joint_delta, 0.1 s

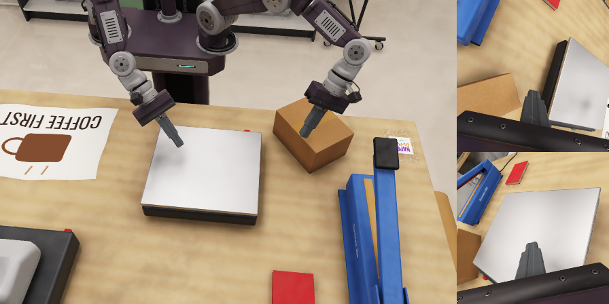R joints -26 32 111 99 21 -93, 485 120 132, 39 58 -72, 52 -78 -34, 0. L joints 54 47 65 30 77 -54, 432 479 157, 34 -37 -87, 9 -90 42, 0. Torso joints 671. Camera 1172 304 1003, -61 -4 -79, -9 100 2

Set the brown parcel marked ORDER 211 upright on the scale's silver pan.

R441533436429492591500 L546505469492531508500
